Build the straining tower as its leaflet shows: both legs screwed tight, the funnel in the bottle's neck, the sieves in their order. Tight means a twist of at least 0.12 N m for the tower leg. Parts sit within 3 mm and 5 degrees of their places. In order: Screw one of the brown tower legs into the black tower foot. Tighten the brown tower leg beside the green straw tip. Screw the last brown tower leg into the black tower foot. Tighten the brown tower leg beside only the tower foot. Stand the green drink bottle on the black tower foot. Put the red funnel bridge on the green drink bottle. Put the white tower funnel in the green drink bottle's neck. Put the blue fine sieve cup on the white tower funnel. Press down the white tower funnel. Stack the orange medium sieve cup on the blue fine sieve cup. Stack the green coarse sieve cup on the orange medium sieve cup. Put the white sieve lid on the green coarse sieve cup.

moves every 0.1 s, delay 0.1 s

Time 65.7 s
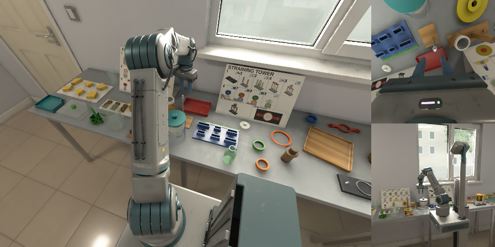C548 R496634427501600500409501542038e478549346 E428549

R451501528500443500500
R451500527500443500500
R452500527500445500500
R458500524501451500500
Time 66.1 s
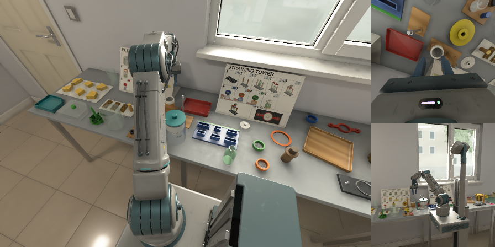C548 R478634438501600500404501473038e476556352 E428549

R465501520501459500500
R475501513500471500500
R484502509500482501500
R492501504500491501500
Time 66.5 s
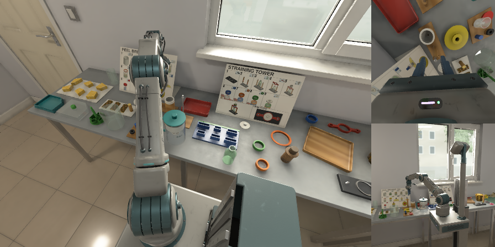C549 R463634446501600500437501422038e471568359 E428549

R497500502500496500500
hold
hold
hold
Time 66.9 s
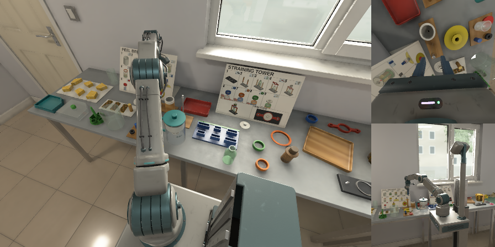C548 R462634448501600500442500418038e471569360 E428549

hold
hold
R496512502
R491526504
R491540504
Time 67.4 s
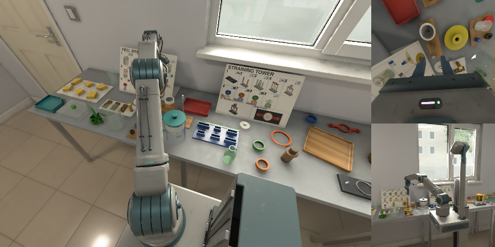C548 R461637448501600500442500419038e470571362 E428549

R495545502
R498545500501500500500
R499541501
R499530501
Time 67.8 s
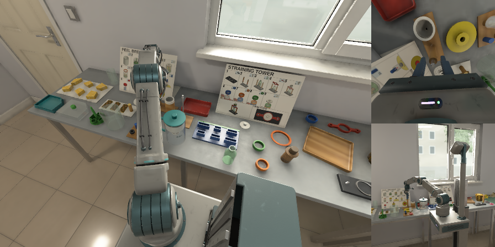C548 R459655449501600500442501419038e469576364 E428549

R501520500
R500509500
hold
hold
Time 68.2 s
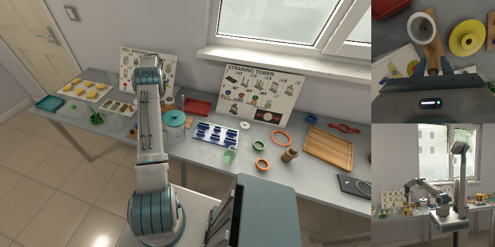C548 R459662449501600501442501419038e469578365 E428549

hold
hold
R500500500500500500462
hold
hold
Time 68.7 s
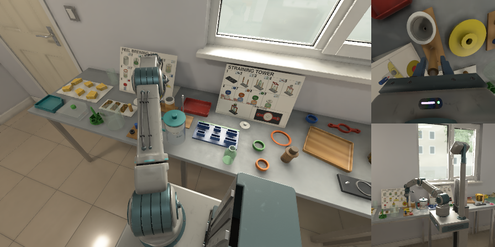C548 R459662449501600501442501419022e469578365 E428549

hold
R501493500
R501482501
R501469501
